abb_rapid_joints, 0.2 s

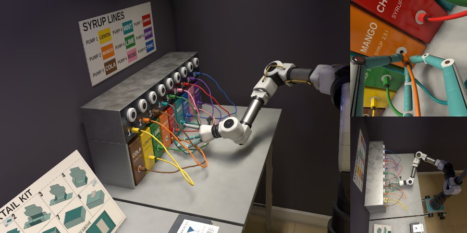R joints 86 44 -123 108 -12 -65 -61, 745 -163 937, 95 -2 -32, -32 0 -95, 10, tips 0 -18 198, 6 4 198, -8 3 198. Torso joints 346. Base. Camera 128 1101 1681, 40 -82 -41, -91 -39 -10
MoveAbsJ [86.0,43.8,-123.5,107.7,-11.9,-65.4,-61.0], vmax, fine, tool0;
g_MoveTo 9.9;
Set_thumb [0.0,-18.3,197.7];
Set_index [6.3,3.6,197.7];
Set_middle [-7.8,3.5,198.0];
Set_torso [346.1];
Set_base [0.0,0.0,0.0];

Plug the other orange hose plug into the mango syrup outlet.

MoveAbsJ [85.6,43.5,-123.4,107.1,-12.5,-65.4,-60.5], vmax, fine, tool0;
g_MoveTo 27.3;
Set_thumb [0.0,6.5,188.7];
Set_index [-22.8,-14.2,181.6];
Set_middle [23.1,-13.5,181.9];
Set_base [0.0,0.1,0.0];
